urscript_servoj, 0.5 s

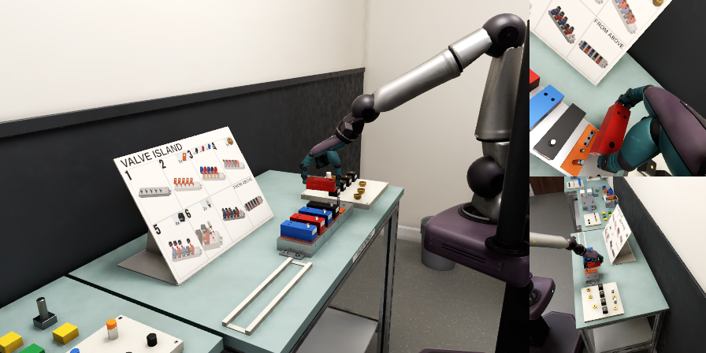R joints -48 3 -8 116 -14 25 22, 399 283 115, 0 0 -100, 87 50 0, 79, tips 15 1 124, 24 95 125, 7 95 125, -10 43 56, -22 42 51. Torso joints 549. Base. Camera -401 1072 472, 77 -56 -29, -60 -80 -3
servoj([-0.8354, 0.0592, -0.1322, 2.0238, -0.2448, 0.4312, 0.3788])
rq_move(46)
set_thumb([0.015, 0.001, 0.124])
set_index([0.024, 0.095, 0.125])
set_middle([0.007, 0.095, 0.125])
set_ring([-0.010, 0.043, 0.056])
set_little([-0.022, 0.042, 0.051])
set_torso([0.549])
set_base([0.000, 0.000, 0.0000])

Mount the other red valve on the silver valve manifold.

servoj([-0.9238, -0.0005, -0.1178, 2.0988, -0.5132, 0.4873, 0.7850])
rq_move(85)
set_thumb([0.016, 0.023, 0.124])
set_index([0.023, 0.085, 0.126])
set_middle([0.006, 0.084, 0.125])
set_little([-0.021, 0.041, 0.051])
set_base([0.000, 0.000, -0.0001])
